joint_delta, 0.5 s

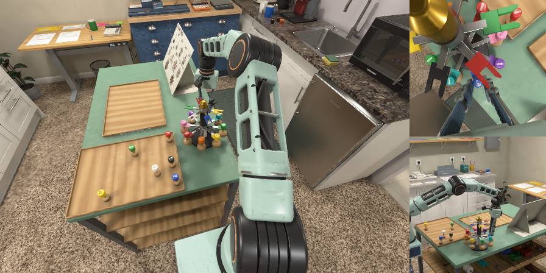R joints 19 59 25 59 -20 72 -151, 650 -65 113, -10 5 -99, 43 90 0, 26. Torso joints 432. Base. Head -15 50. Camera -6 115 704, 62 -17 -77, -26 -97 0

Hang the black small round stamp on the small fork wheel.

R498506500478500515495514 B500500500 E500500
